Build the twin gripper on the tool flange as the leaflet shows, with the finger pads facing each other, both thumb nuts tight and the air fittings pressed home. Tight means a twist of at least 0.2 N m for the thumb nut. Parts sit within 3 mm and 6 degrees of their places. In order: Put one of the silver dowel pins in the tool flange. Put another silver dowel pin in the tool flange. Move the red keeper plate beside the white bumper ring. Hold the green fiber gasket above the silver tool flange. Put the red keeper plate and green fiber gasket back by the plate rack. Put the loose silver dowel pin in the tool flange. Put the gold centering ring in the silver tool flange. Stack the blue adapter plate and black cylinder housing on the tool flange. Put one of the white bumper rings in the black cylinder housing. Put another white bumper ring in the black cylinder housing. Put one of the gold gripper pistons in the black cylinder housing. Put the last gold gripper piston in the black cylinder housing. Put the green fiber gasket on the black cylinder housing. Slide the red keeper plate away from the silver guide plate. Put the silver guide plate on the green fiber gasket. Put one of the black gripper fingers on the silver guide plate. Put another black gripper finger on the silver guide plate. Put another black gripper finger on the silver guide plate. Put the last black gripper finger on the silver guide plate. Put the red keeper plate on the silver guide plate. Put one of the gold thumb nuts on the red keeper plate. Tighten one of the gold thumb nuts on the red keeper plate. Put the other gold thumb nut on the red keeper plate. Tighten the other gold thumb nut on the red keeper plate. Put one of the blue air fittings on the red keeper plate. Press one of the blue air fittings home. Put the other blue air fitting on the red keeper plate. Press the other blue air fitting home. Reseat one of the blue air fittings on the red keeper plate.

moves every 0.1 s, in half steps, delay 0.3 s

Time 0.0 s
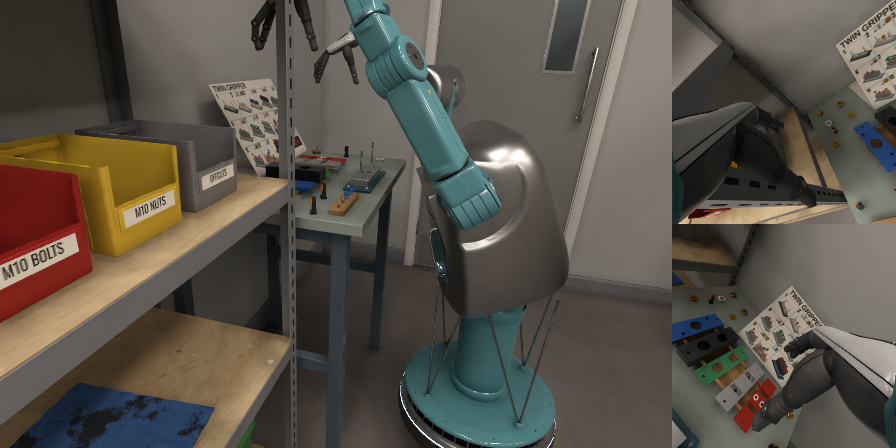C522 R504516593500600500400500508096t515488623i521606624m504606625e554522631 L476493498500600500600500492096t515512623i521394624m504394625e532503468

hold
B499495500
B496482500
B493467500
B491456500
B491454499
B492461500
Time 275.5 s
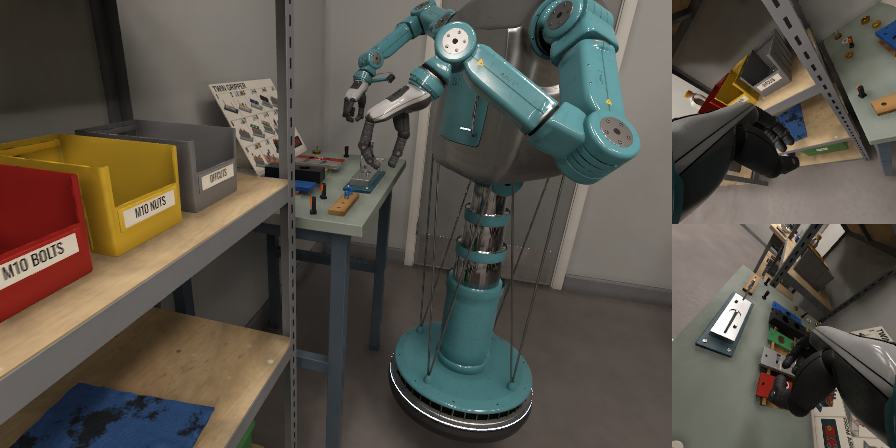C522 R519551614500600500440500420006t518532606i518562608m506543575e581465670 L526542446500600502599500516021t515471624i524435626m506435625e608530423

L471510583
L474510579
L478506566501502502500
L484504545
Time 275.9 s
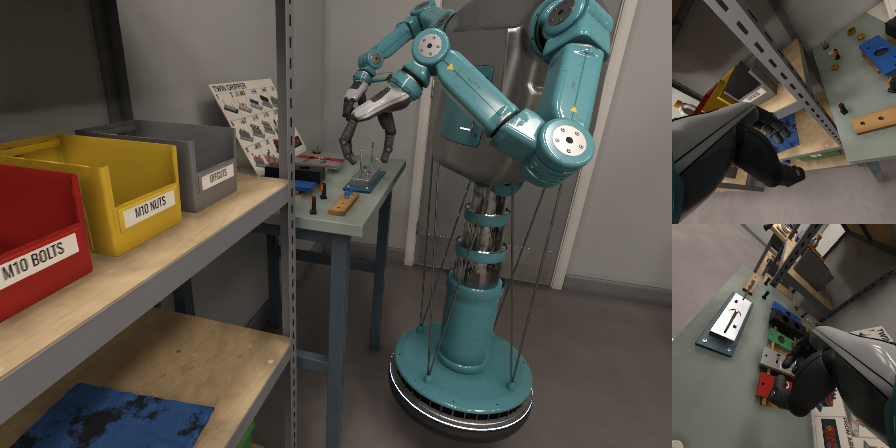C522 R519551614500600501440500420006t518532606i518562608m506543575e581465670 L520545464500600501599499515051t515486624i524420626m506420625e595535432

R500500500 L492504524
hold
L500500500
hold
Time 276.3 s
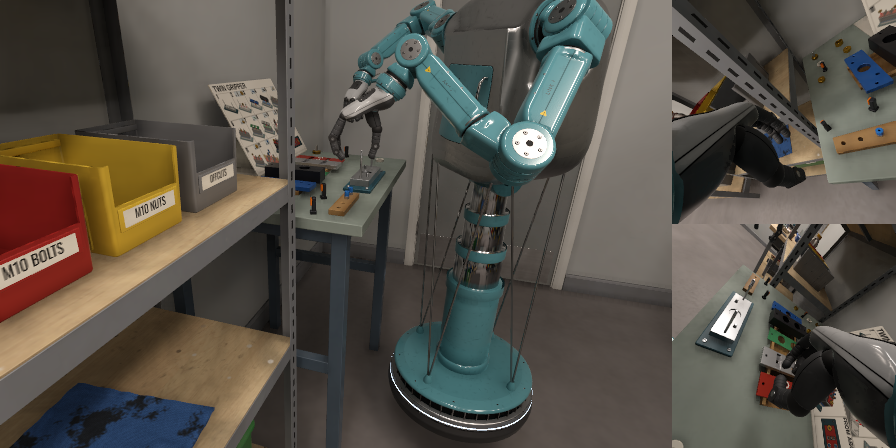C522 R519551614500600500440500420006t518532606i518562608m506543575e581465670 L515546478500600501599500513052t515487624i524420626m506420625e586537441

B500500499
B500499492
B500498480
B500498467
B500497455
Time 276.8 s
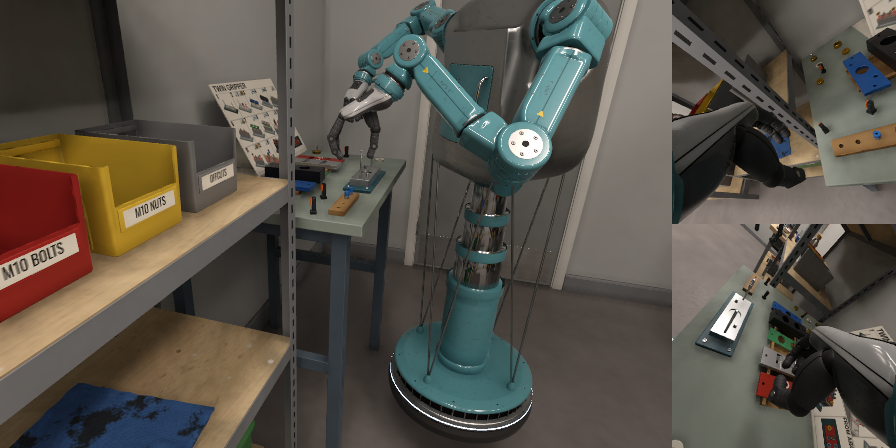C522 R519551614500600500440500420006t518532606i518562608m506543575e581465670 L514546479500600502599500513052t515487624i524420626m506420625e586537441

B501496444
B501496436
B501495431
B500495429
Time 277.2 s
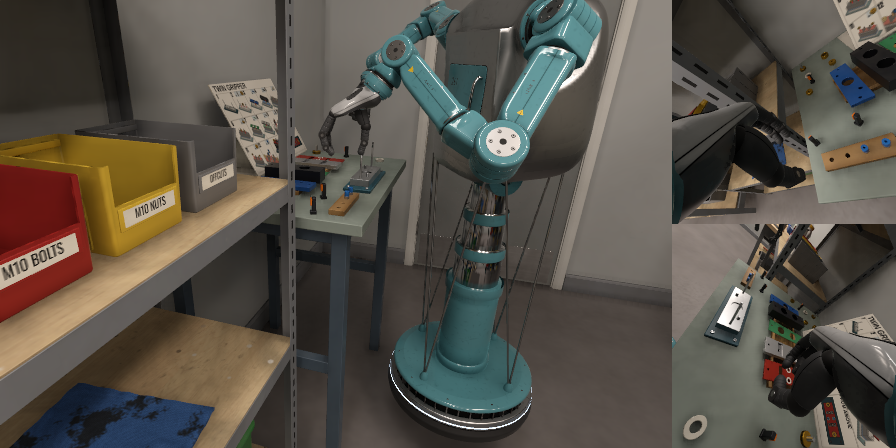C522 R528551626500600501431500428006t518532606i518562608m506543575e600465675 L507546492500600502600500501052t515487624i524420626m506420625e571537448

B500495430
B500495433
B501496439
B501497447
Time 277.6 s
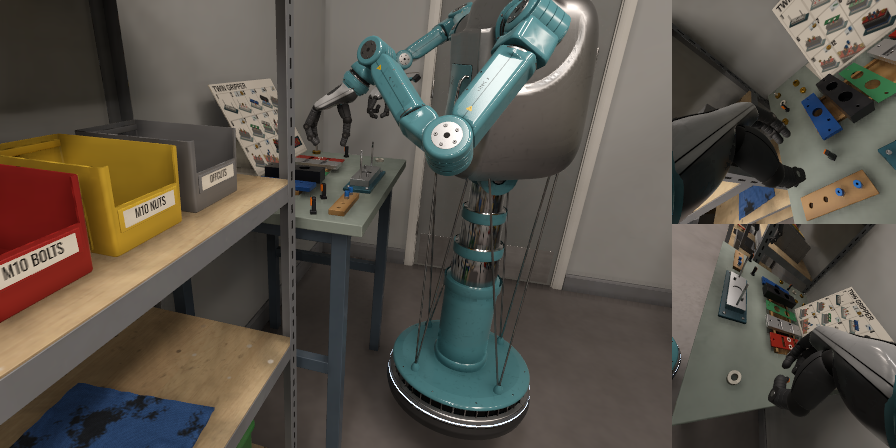C522 R547551645500600500417500445006t518532606i518562608m506543575e628465677 L499546519500600502598500480052t515487624i524420626m506420625e551537462

B500497458
B500498470
B500499483
hold
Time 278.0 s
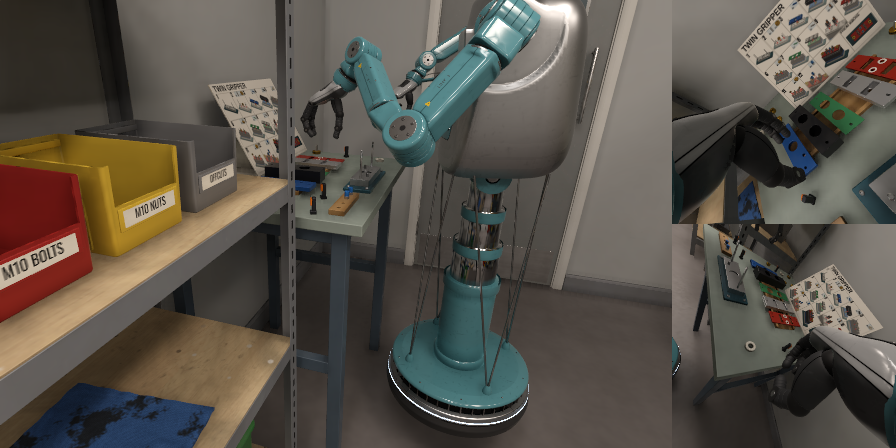C522 R566551657500600500408500461006t518532606i518562608m506543575e650465675 L496546542501600501593500462052t515487624i524420626m506420625e538537476

hold
hold
hold
hold
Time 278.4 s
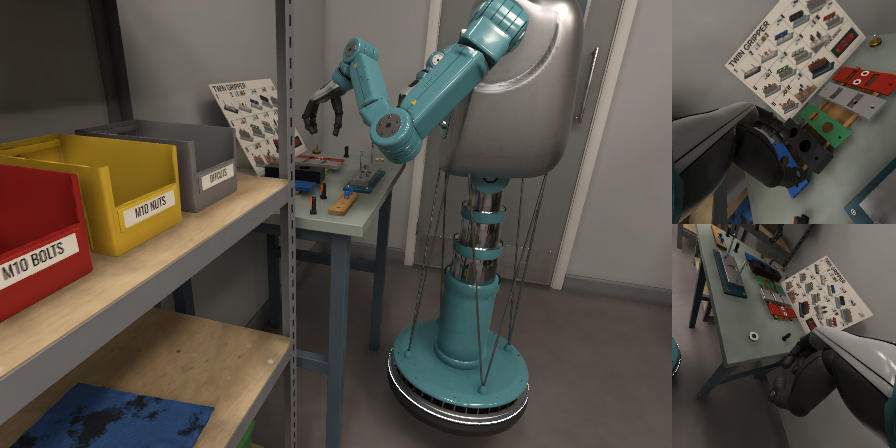C522 R572551660500600500406500465006t518532606i518562608m506543575e654465674 L496546548501600501591500458052t515487624i524420626m506420625e536537478

Le490488489
Le472464469
Le461444456
Le459434456
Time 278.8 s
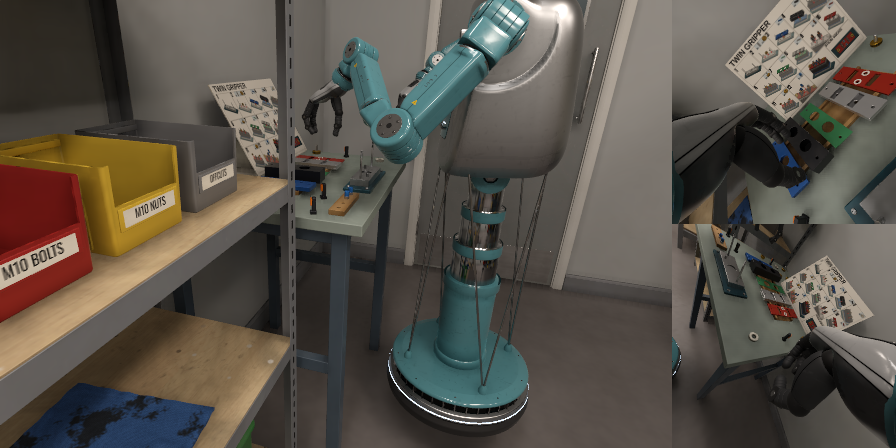C522 R572551660500600501406500465006t518532606i518562608m506543575e654465674 L496546548501600502591500458052t515487624i524420626m506420625e536537478

Le461430461
Le465428468
Le467428474
Le472428478
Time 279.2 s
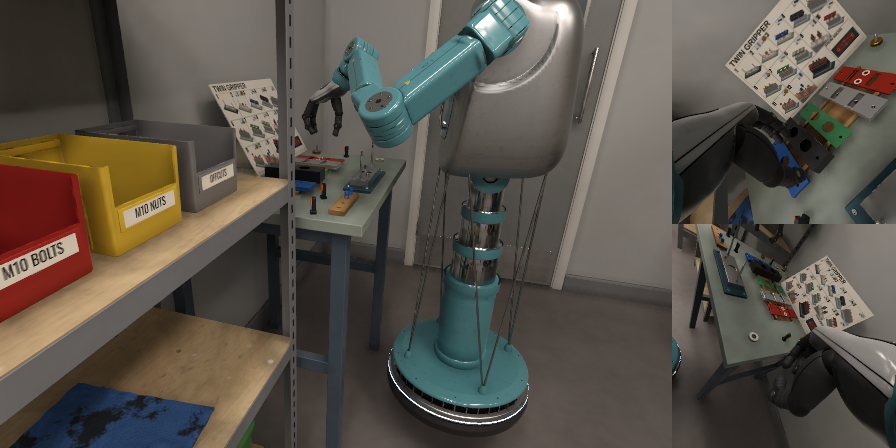C522 R572551660500600501406500465006t518532606i518562608m506543575e654465674 L496546548500600501591500458052t515487624i524420626m506420625e529527470

Le475428485
Le478426491
Le480428494
Le482428500
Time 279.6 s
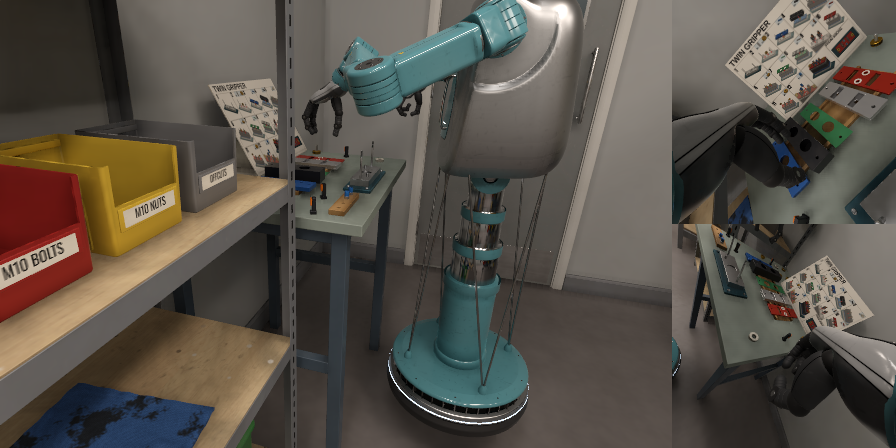C522 R572551660500600501406500465006t518532606i518562608m506543575e654465674 L496546548500600501591500458052t515487624i524420626m506420625e522511464

Le486428502
Le488428508
Le490428511
Le493428517
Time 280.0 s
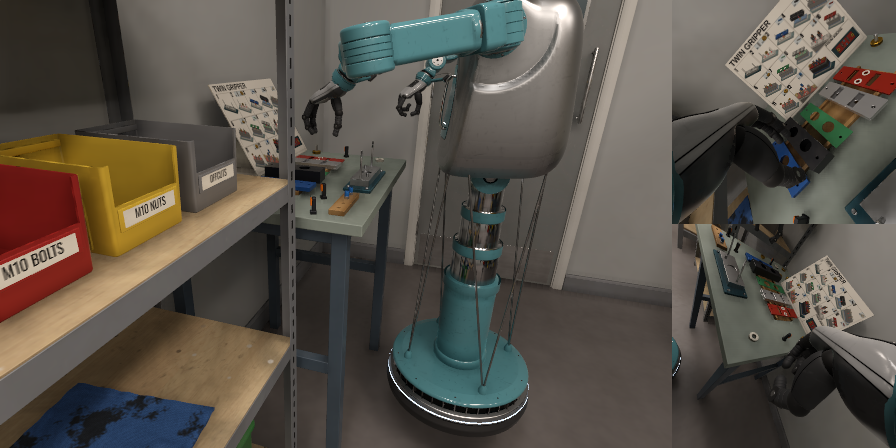C522 R572551660500600501406500465006t518532606i518562608m506543575e654465674 L496546548500600501591500458052t515487624i524420626m506420625e517491463

Le495426522
Le498424528
Re502502499 Le501428530
Le501452521
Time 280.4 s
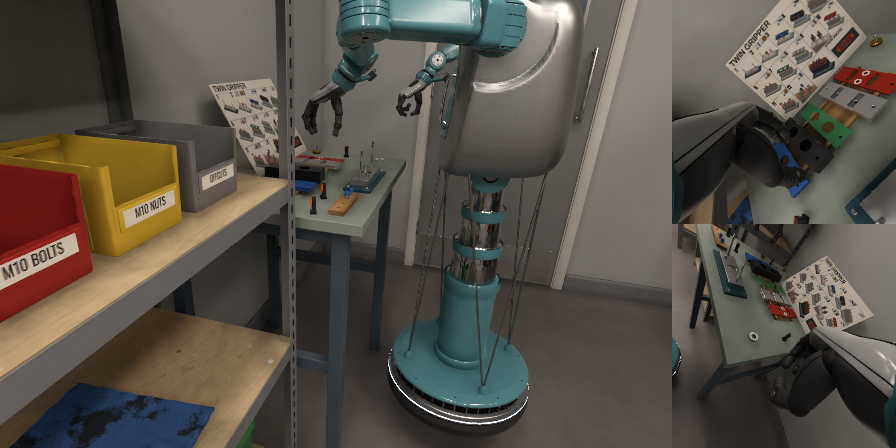C522 R572551660500600500406500465006t518532606i518562608m506543575e654465674 L496546548500600502591500458052t515487624i524420626m506420625e515480465

hold
hold
hold
hold
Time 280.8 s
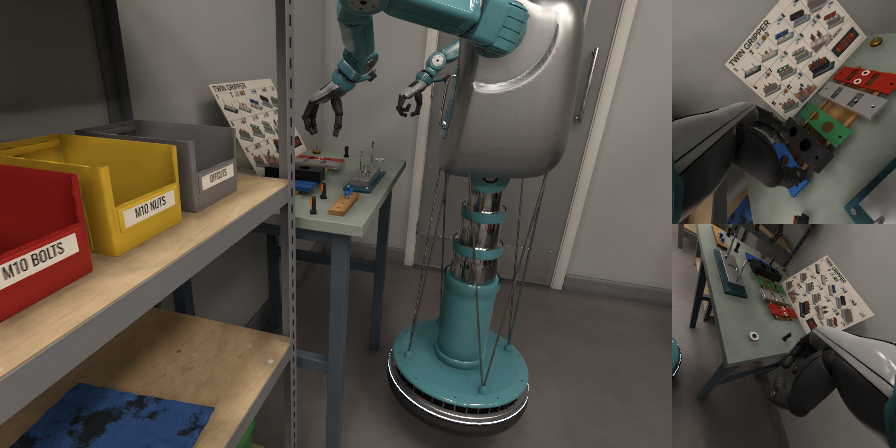C522 R572551660500600500406500465006t518532606i518562608m506543575e654466674 L496546548501600502591500458052t515487624i524420626m506420625e515466471

R487498500 L487502500
R471496499500502500500 L473506500
R452494497500504500500 L457510498500498500500
R438492496500506500500 L445510497
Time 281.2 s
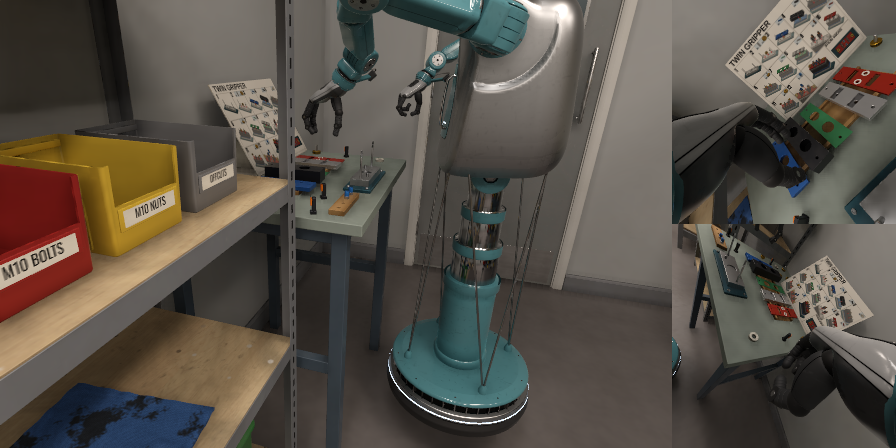C522 R571551660500600500406500465006t518532606i518562608m506543575e654465674 L496546548501600502591500458052t515487624i524420626m506420625e515465471

R434492496500506500500 L441510497500498500500e496524497
R434490496500504500500e457546521 L440512495
R433488494501504502500 L440512495500498500500
R435490494501506502500 L441510497
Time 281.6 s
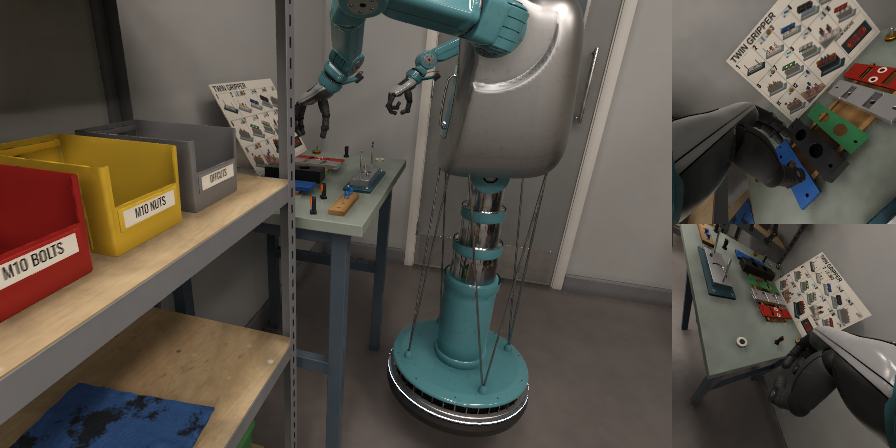C522 R560549659500600500405500468006t518532606i518562608m506543575e648471678 L486548548501600501591500459052t515487624i524420626m506420625e515467471

R435494494501506502500 L445516496500496500500
R431492495501506502500 L440512495
R433492494500506500500 L441514497
R435492494500504500500e439538503 L443514496500498500500
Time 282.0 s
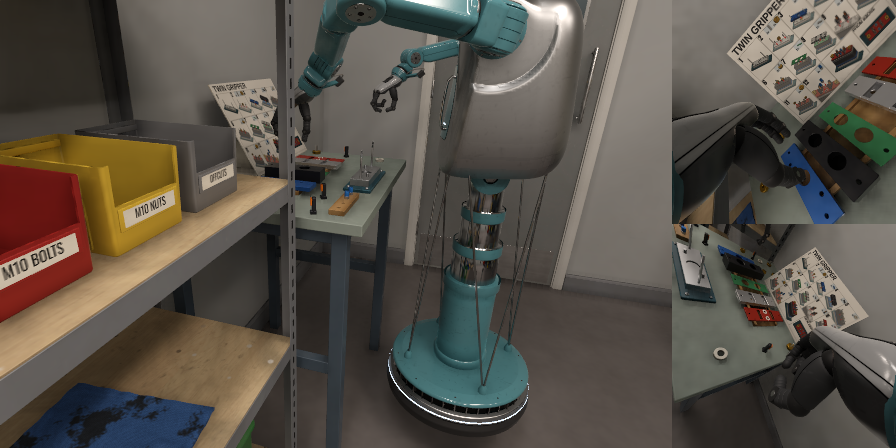C522 R544547658500600500404500472006t518532606i518562608m506543575e635484682 L471551546501600501592499461052t515487624i524420626m506420625e513471473

R435492494501504502500 L442512495500496500500
R436492495501504502500 L442510495
R447494496500504500500 L454510496501498502500
R463496498 L466506499
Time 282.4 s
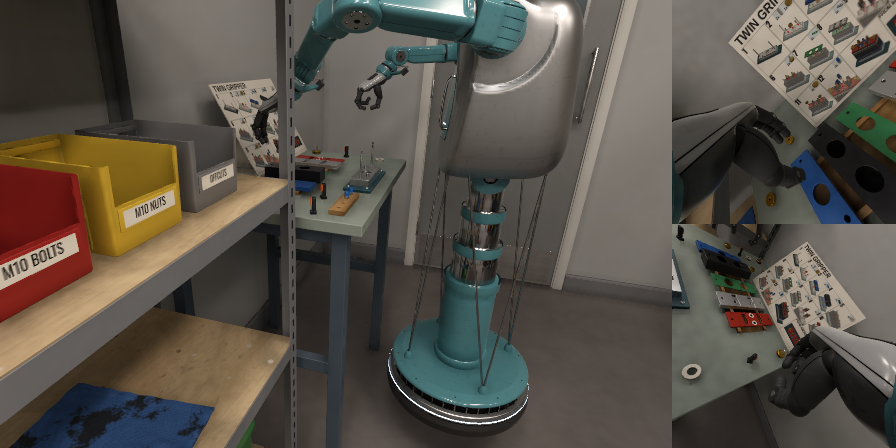C522 R531545657500600500403500475006t518532606i518562608m506543575e625492683 L460554546502600501593499462052t515487624i524420626m506420625e512473476

R481498498503502501500 L482502500
R496498500
hold
hold
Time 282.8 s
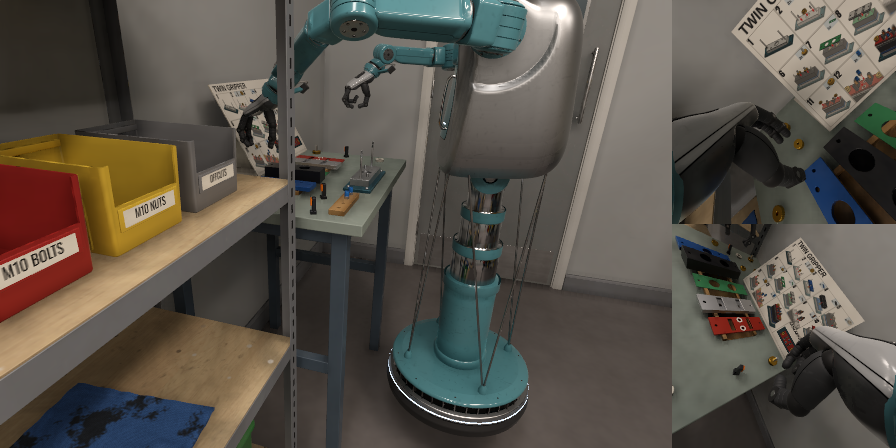C522 R521545656500600500403500477006t518532606i518562608m506543575e614497682 L451556545501600501593499464052t515487624i524420626m506420625e511477481

hold
hold
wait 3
L502498499
hold
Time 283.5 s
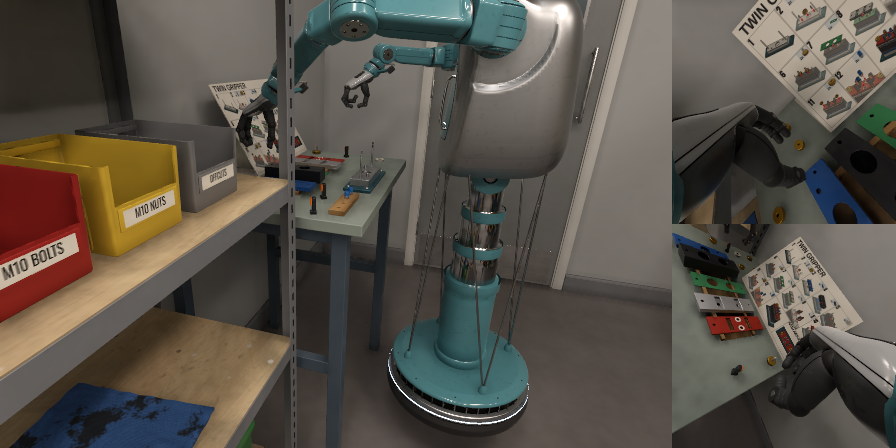C522 R521544656500600501403500478006t518532606i518562608m506543575e614497682 L451556545501600502593500464052t515487624i524420626m506420625e511477481

hold
R500498500e499506503 Le499500498
hold
Re499514503 Le497508495
Re499516503 Le498508492
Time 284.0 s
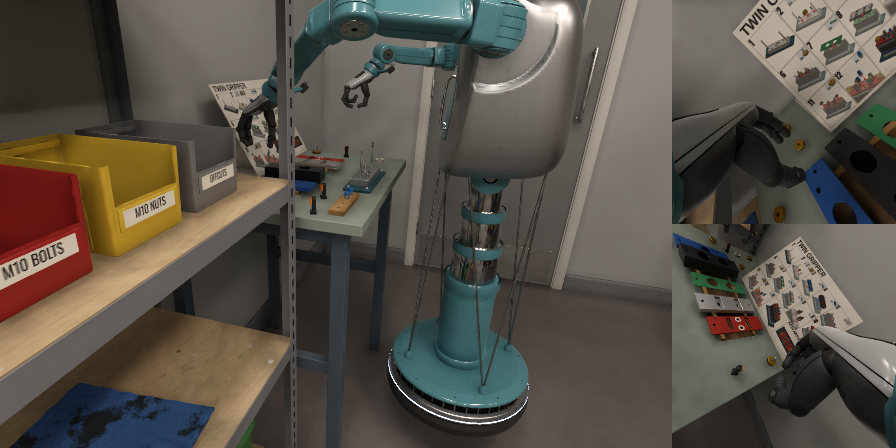C522 R521544656500600501403500478006t518532606i518562608m506543575e614497682 L451555545501600502593500464052t515487624i524420626m506420625e511477481

R500500500e497520504 Le498512492
Re497518504 L497496499e497510490
Re498522505 Le497514490
R500498500e498524505 Le497514490
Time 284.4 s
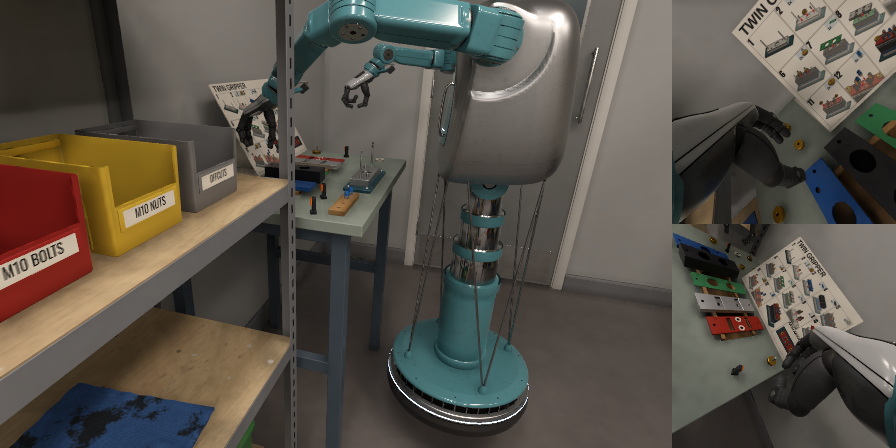C522 R521544656500600501403500478006t518532606i518562608m506543575e613500682 L451556545501600502593500464052t515487624i524420626m506420625e511478480

Re495526504 Le497516490
Re495526504 Le497516490
Re494526505 Le497516490
Re494528505 Le497518490
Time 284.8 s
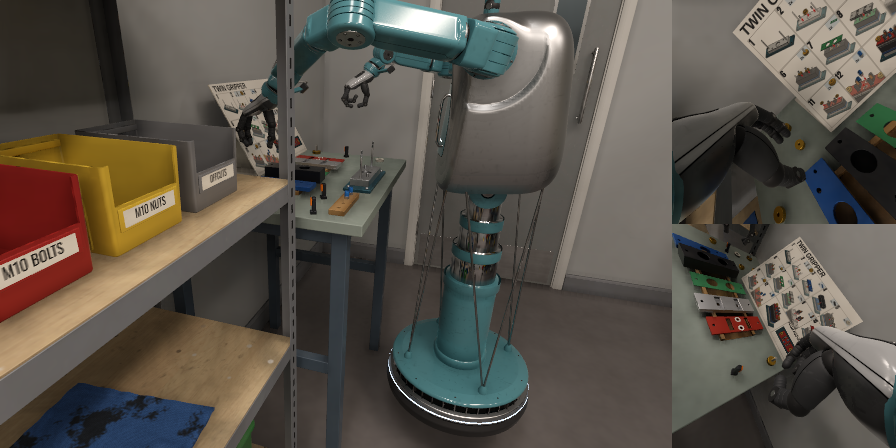C522 R521544656499600501403500478006t518532606i518562608m506543575e613505683 L451555545501600502593500464052t515487624i524420626m506420625e510481478

Re494528505 Le497520490
R500498500e492528506 L500498500e497520490
Re489532505 Le497522490
Re489532505 Le496522491
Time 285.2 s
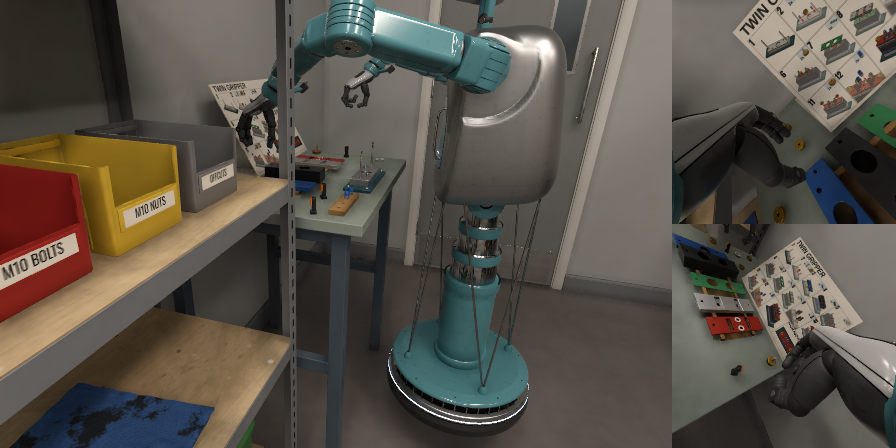C522 R521544656499600501403500478006t518532606i518562608m506543575e611511684 L451555545501600502593500464052t515487624i524420626m506420625e510485475

Re489530505 Le497522493
Re487532504 Le497522493
Re487530504 Le497522493
Re487528504 Le497520493
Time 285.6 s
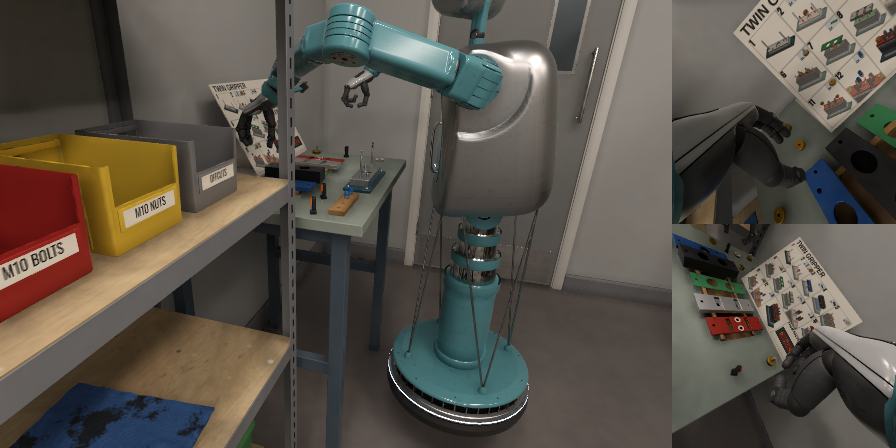C522 R521544656500600501403500478006t518532606i518562608m506543575e609517685 L451555545501600502593500464052t515487624i524420626m506420625e509489473

Re487528504 Le497520495
Re485528505 Le497520495
Re482532504 Le497526495
Re482532504 Le496526495
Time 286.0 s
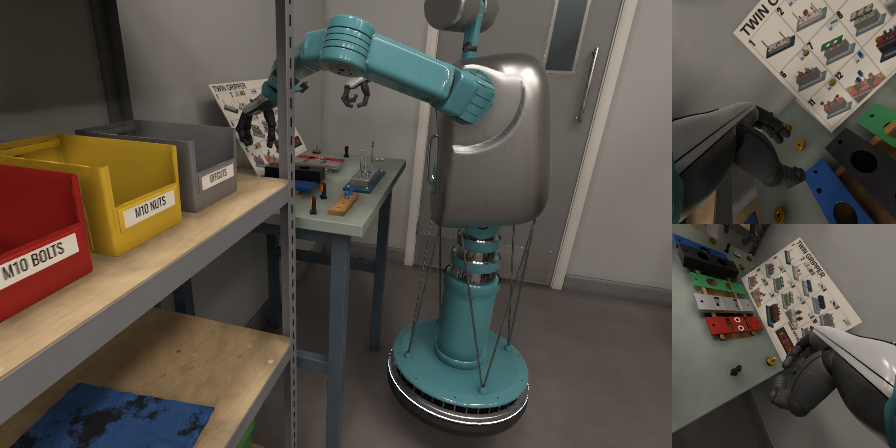C522 R521544656500600501403500478006t518532606i518562608m506543575e606524686 L451555545501600502593500464052t515487624i524420626m506420625e508494472

R500500500e482530504 Le496522495
Re482528504 Le496522497
R500502500e478530504 Le496524497
Re474534506 L500502500e494526496
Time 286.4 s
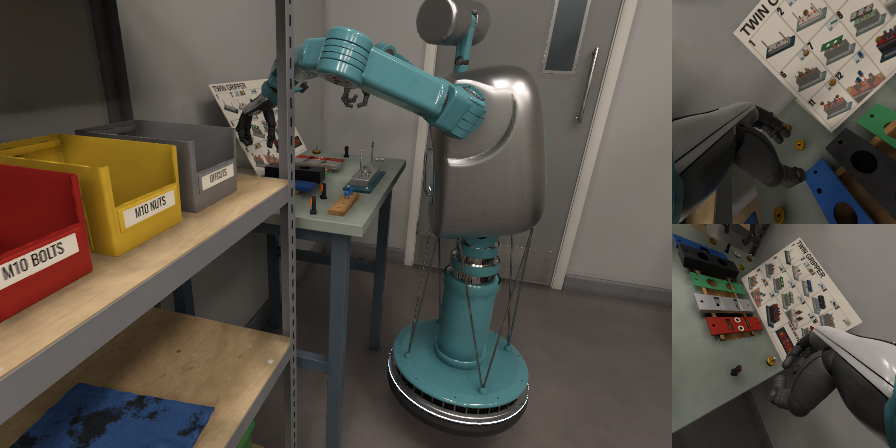C522 R521544656499600501403500478006t518532606i518562608m506543575e602530687 L451555545501600502593500464052t515487624i524420626m506420625e507499470

Re473534504 Le494528496
Re477526502 Le496524500
Re481520502 L500502500e496518500
R498502501e484518503 Le497514499
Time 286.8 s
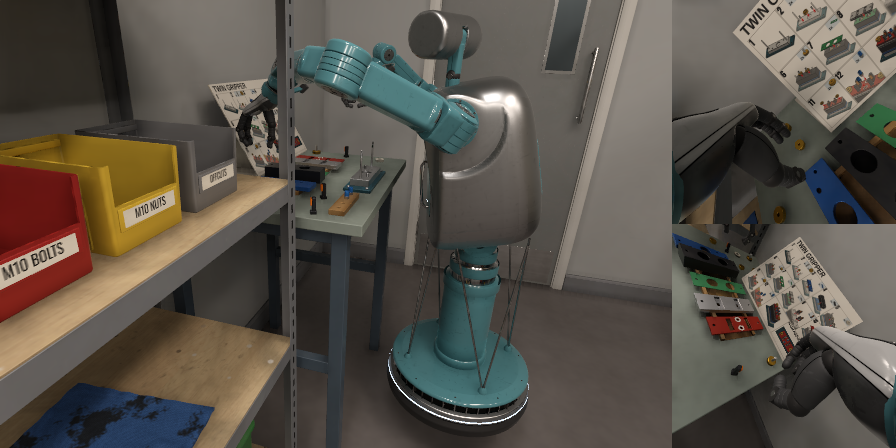C522 R521544656499600501403500478006t518532606i518562608m506543575e598537688 L451556545501600502593500464052t515487624i524420626m506420625e506505469

Re487514502
Re489512501 Le497512499
R500502500e492510502 Le497510499
hold
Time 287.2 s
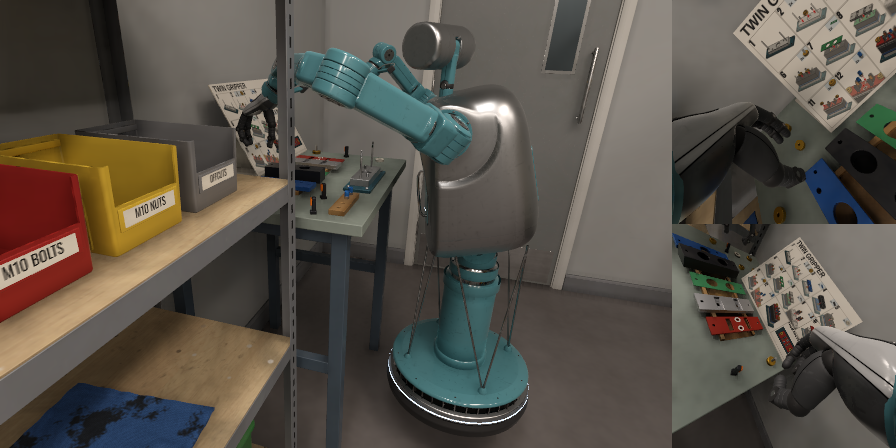C522 R521544656499600501403500478006t518532606i518562608m506543575e593541689 L451556545501600502593500464052t515487624i524420626m506420625e506509469

hold
hold
hold
hold
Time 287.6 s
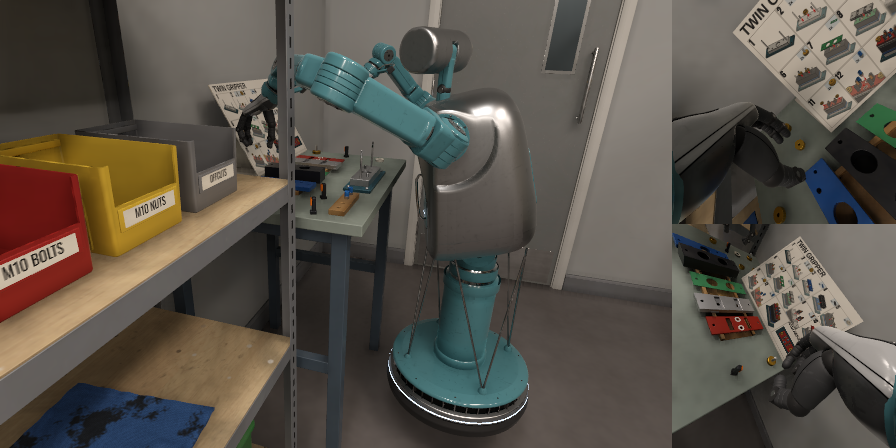C522 R521544656500600501403500478006t518532606i518562608m506543575e591543689 L451555545501600502593500464052t515487624i524420626m506420625e505511469

hold
Le509480505
Le519460511
Le525454515
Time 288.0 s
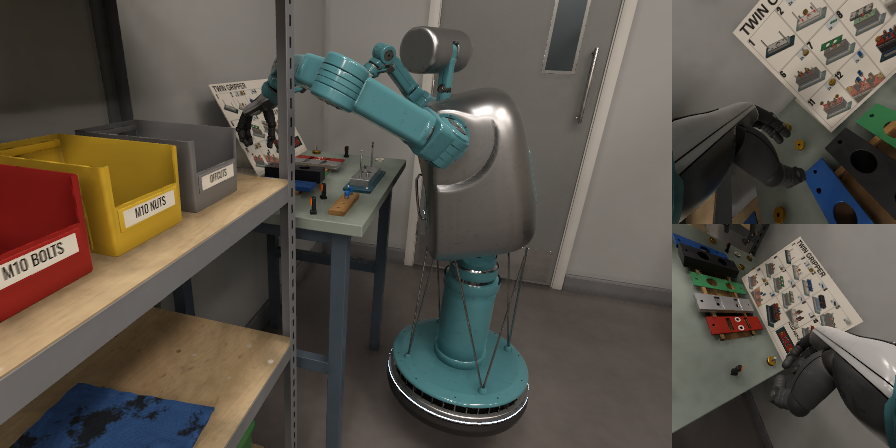C522 R521544656500600501403500478006t518532606i518562608m506543575e591543689 L451555545501600502593500464052t515487624i524420626m506420625e505510469

Le524456517
Le525456519
Le525456524
Le522464523
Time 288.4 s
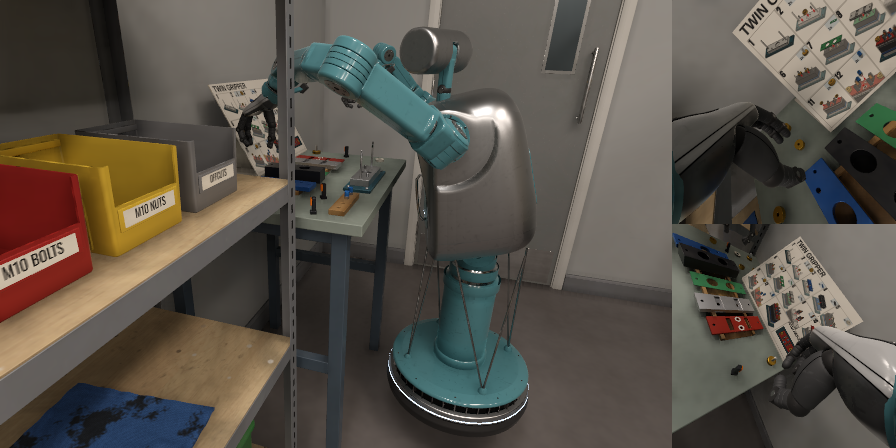C522 R521544656500600501403500478006t518532606i518562608m506543575e591544689 L451556545501600501593500464052t515487624i524420626m506420625e510501472

hold
hold
hold
L486502502
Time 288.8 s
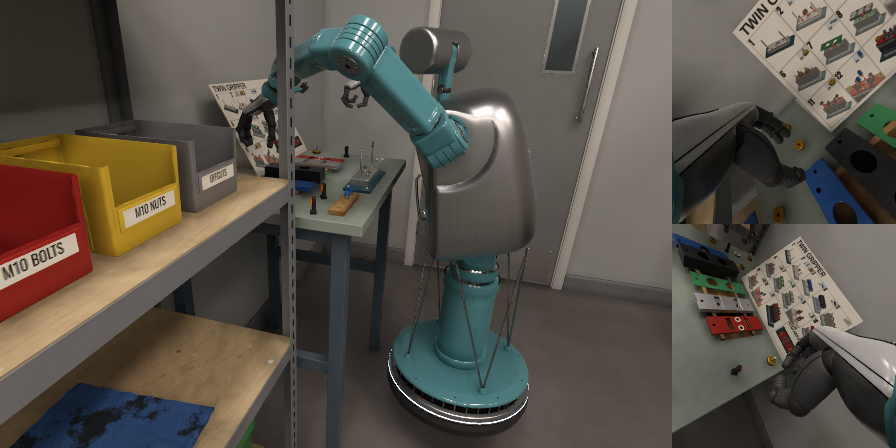C522 R521544656500600501403500478006t518532606i518562608m506543575e591543689 L451556545501600502593500464052t515487624i524420626m506420625e514495475

L471504505e475526503
L452508507e461542506
L442512508e456550515
L438516510e457552521
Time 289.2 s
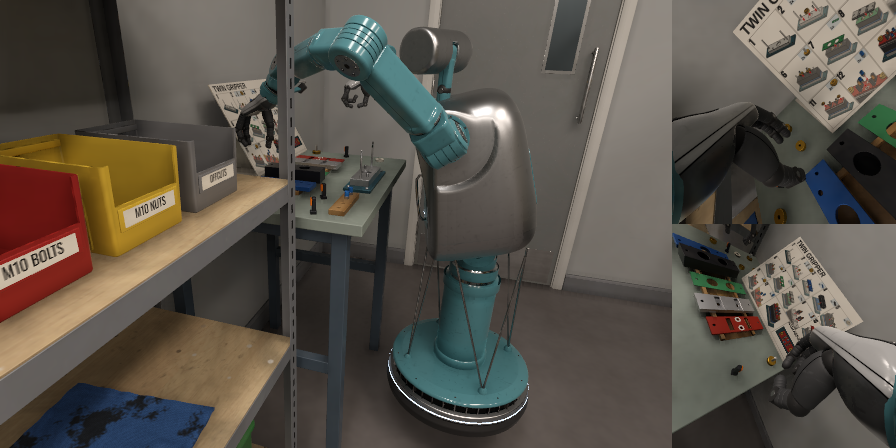C522 R521544656500600501403500478006t518532606i518562608m506543575e591543689 L449556545501600501593500464052t515487624i524420626m506420625e513495476

L441518511e462550523
L463510507
hold
hold
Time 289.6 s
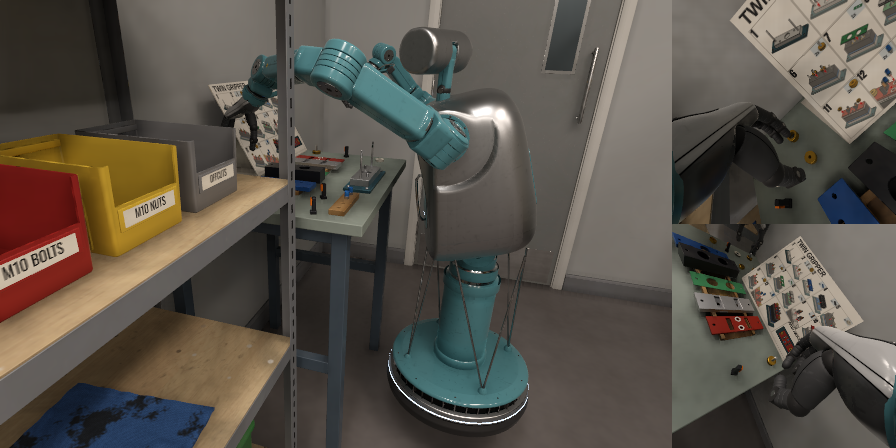C522 R521544656500600501403500478006t518532606i518562608m506543575e591544689 L436559547502600501593499464052t515487624i524420626m506420625e504505479

hold
L475510503
L451522508
L443530510
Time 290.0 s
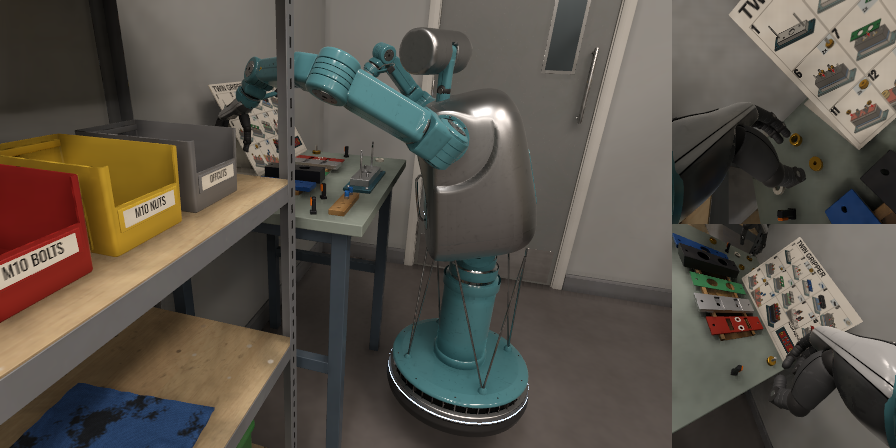C522 R521544656500600501403500477006t518532606i518562608m506543575e591544689 L434559548501600502593500464052t515487624i524420626m506420625e502509481

R500500500 L445532511
L449538509
L453544509
L464538508
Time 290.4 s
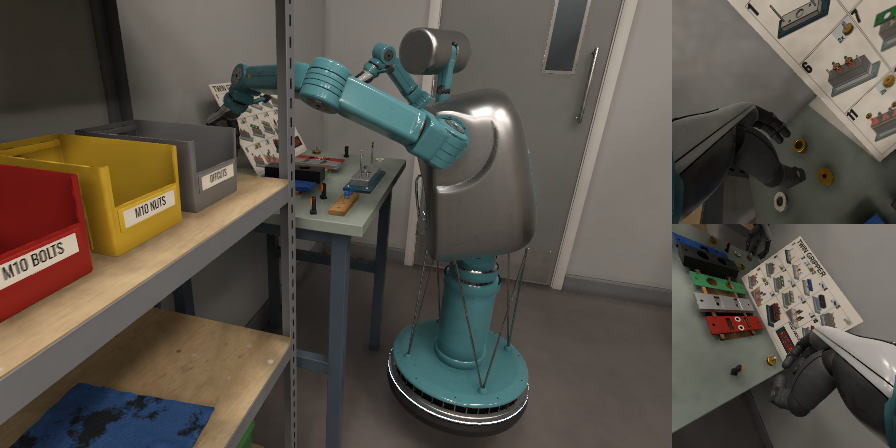C522 R521544656500600501403500478006t518532606i518562608m506543575e591544689 L424564549501600501593499464052t515487624i524420626m506420625e498513487

L477528507
L490514503
hold
hold
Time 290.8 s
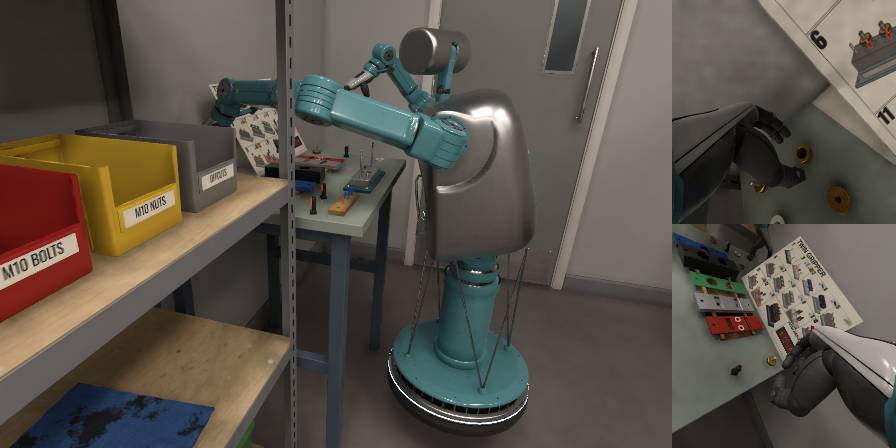C522 R521544656500600501403500478006t518532606i518562608m506543575e591544689 L415572551502600501593499464052t515487624i524420626m506420625e494522495

hold
L498506501t500497500i500502500m500502500
L497514504t500494500
L497520508498502501500t500498500
L495524509
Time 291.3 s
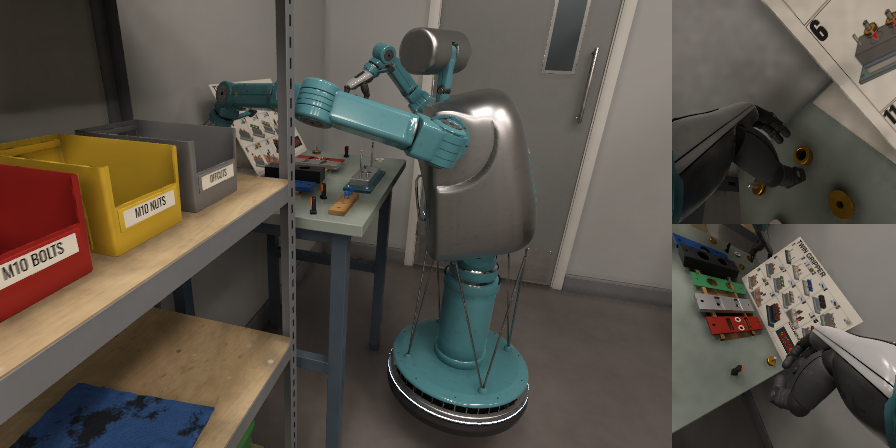C522 R521544656500600501403500477006t518532606i518562608m506543575e591544689 L414573551501600502593500464052t515487624i524420626m506420625e493524496

L498524505
L499520503
L500516500
L500516500
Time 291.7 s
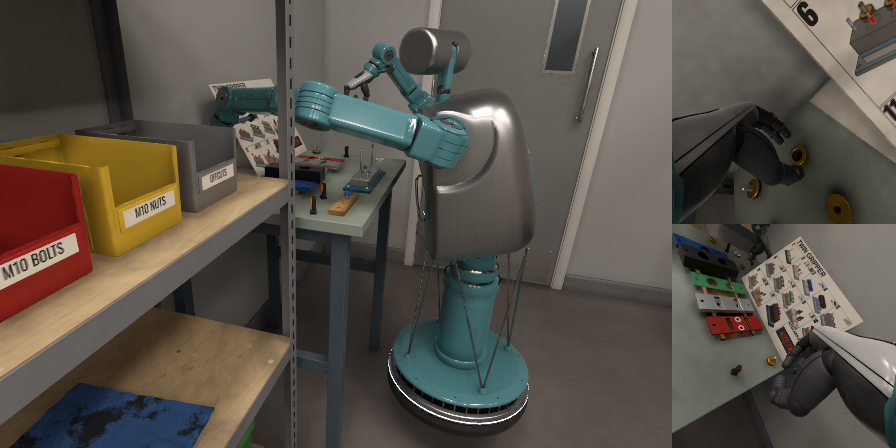C522 R521544656500600501403500478006t518532606i518562608m506543575e591544689 L413577552501600501593500463047t515483624i524422626m506422625e492526498

L500514500e501500502
L500510500
L500504500
hold
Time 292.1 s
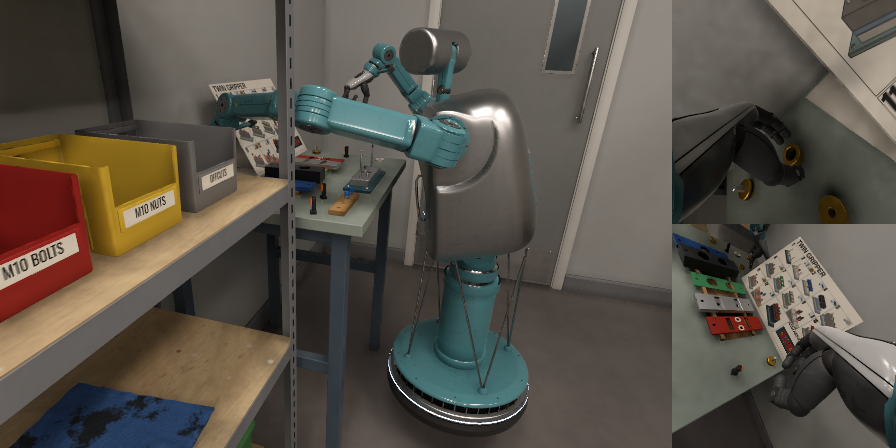C522 R521544656500600501403500478006t518532606i518562608m506543575e591544689 L413581553501600501593500463048t515484624i524422626m506422625e492528498

hold
hold
Lt500497500i500504500m500503500
Lt500495500i500506500m500505500
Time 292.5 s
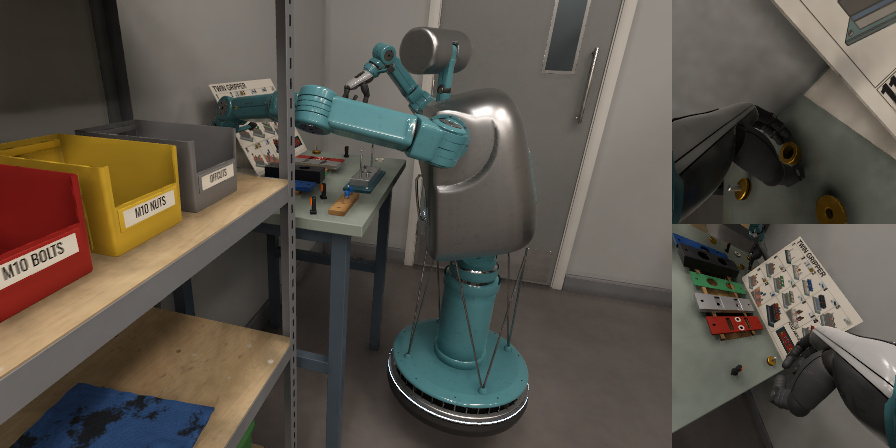C522 R521544656500600501403500478006t518532606i518562608m506543575e591543689 L413583553501600501593500463048t515484624i524422626m506422625e492528498

Lm500505500
Lt500496500i500506500m500505500
Lt500496500i500506500m500505500
Lt500496500i500506500m500505500
Lt500496500i500506500m500505500
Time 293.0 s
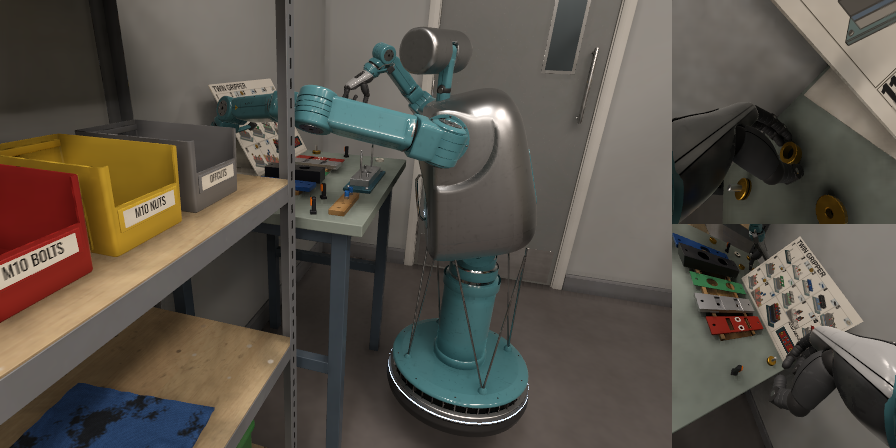C522 R521544656500600501403500478006t518532606i518562608m506543575e591543689 L413583553501600501593500463039t515480625i524427626m506426625e492528498

Lt500495500i500506500m500505500
Lt500495500i500507500m500505500
Lt500498499i500502499m500501499
Lt501494499i499503499m500502499
